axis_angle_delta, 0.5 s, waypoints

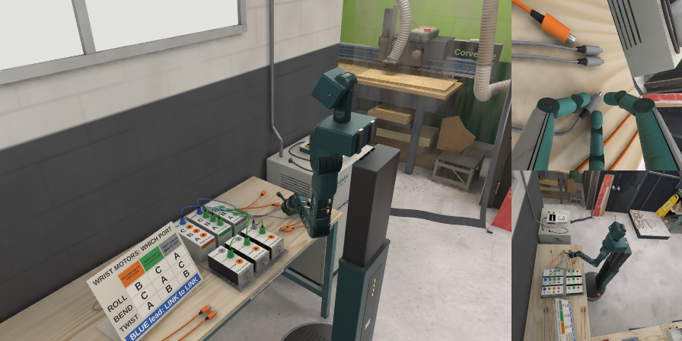R 421 -319 26, 24 -72 -65, -77 -55 33, 25, tips 0 -20 152, 18 10 152, -18 10 152. Base. Camera -559 1183 1252, 56 -67 -48, -78 -63 -2

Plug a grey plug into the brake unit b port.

position: -0.2 0.1 -0.4; rotation: 0.41 0.70 -0.58 0.5; gripper: 1.7; thumb: 0.0 0.4 -0.1; index: -0.4 -0.3 -0.1; middle: 0.4 -0.2 -0.1
base: 0.0 0.0 0.0
